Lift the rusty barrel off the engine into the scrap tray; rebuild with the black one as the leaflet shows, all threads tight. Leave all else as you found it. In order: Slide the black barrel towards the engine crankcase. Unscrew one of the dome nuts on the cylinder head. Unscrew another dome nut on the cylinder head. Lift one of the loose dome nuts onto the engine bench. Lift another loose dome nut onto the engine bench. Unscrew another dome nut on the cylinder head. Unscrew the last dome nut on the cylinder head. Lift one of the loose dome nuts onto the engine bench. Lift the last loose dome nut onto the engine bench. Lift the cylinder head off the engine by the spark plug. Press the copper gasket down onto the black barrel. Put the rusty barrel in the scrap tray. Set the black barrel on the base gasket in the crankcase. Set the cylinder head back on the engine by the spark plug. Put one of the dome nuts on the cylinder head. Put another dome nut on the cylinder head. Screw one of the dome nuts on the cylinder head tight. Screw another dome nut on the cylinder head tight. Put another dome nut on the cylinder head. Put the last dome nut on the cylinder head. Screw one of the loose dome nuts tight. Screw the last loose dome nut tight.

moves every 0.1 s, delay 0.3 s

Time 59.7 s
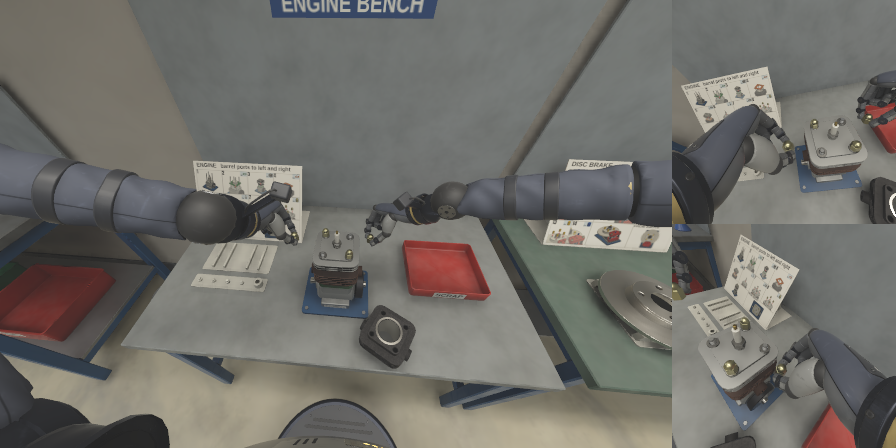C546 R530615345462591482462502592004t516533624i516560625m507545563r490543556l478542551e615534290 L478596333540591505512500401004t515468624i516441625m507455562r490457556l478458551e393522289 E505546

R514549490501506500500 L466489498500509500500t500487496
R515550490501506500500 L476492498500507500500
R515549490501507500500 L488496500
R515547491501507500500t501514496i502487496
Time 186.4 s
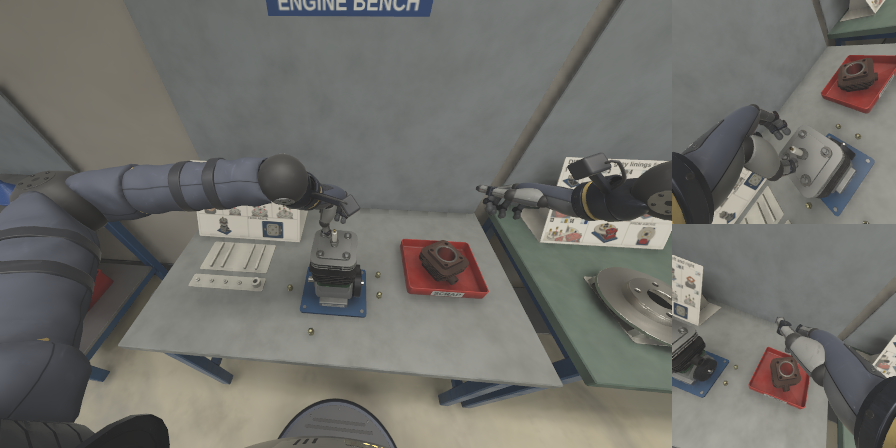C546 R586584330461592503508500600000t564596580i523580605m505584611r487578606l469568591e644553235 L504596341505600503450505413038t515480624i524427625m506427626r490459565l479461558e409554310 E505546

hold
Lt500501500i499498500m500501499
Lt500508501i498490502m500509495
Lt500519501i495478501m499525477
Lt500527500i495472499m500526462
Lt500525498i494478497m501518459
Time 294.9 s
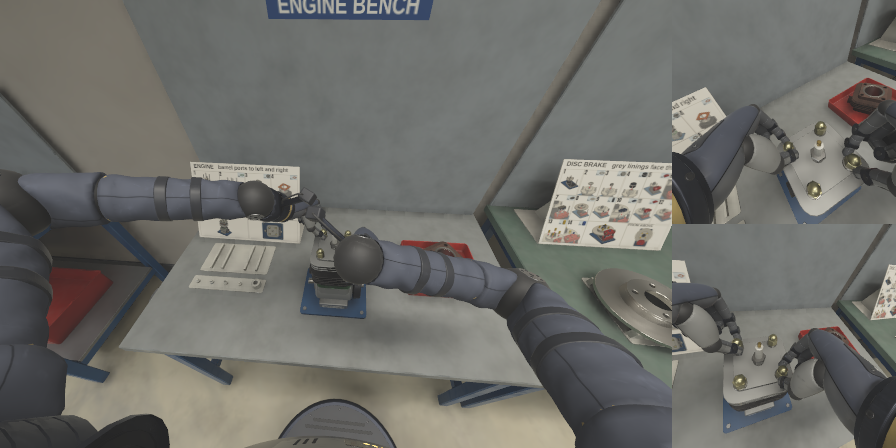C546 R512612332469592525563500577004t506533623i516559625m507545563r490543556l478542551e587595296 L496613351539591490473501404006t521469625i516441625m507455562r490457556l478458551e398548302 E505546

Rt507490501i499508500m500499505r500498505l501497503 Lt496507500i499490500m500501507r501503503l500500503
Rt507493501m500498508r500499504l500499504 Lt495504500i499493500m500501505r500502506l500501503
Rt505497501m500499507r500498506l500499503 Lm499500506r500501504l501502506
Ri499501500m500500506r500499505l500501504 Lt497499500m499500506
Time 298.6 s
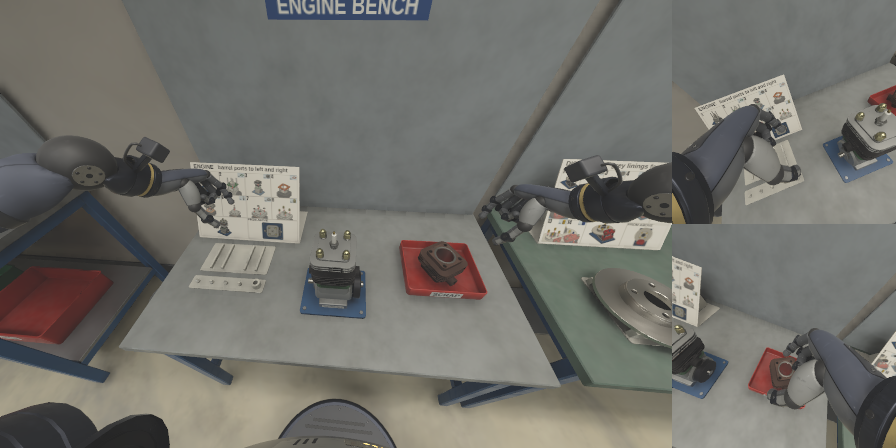C546 R587585330461592503508500600039t515510624i515584626m507544574r490540566l479539559e644558236 L442585342539592497492500400040t515491624i515415626m506457574r490460566l479461560e369550257 E505546

hold
hold
hold
hold
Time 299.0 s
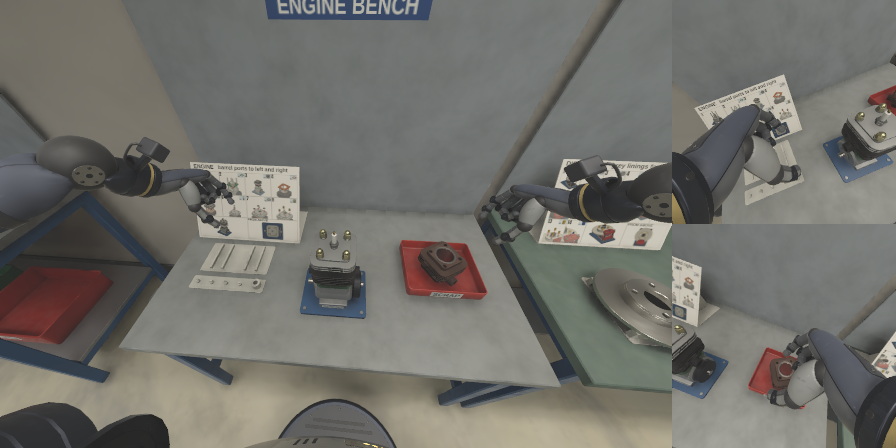C546 R587585330461592503508500600039t515510624i515584626m507544574r490540566l479539559e644558236 L442586342539592497492500400040t515491624i515415626m506457574r490460566l479461560e369550257 E505546

hold
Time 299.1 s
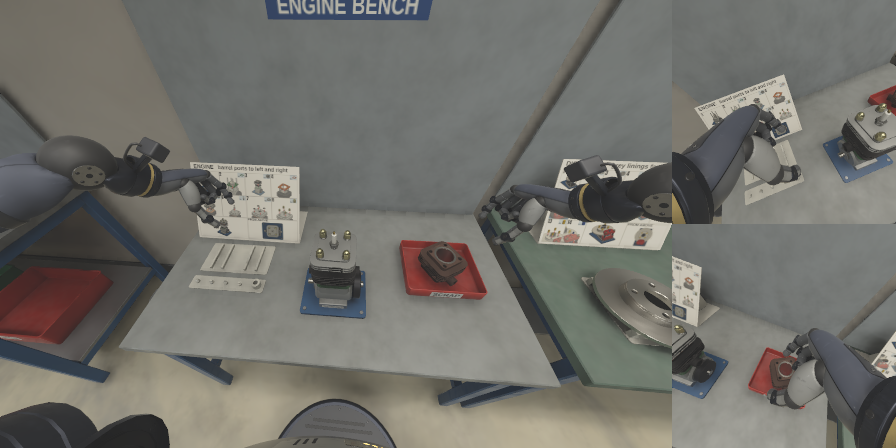C546 R587585330461592503508500600039t515510624i515584626m507544574r490540566l479539559e644558236 L442585342539592497492500400040t515491624i515415626m506457574r490460566l479461560e369550257 E505546

R500500500
done
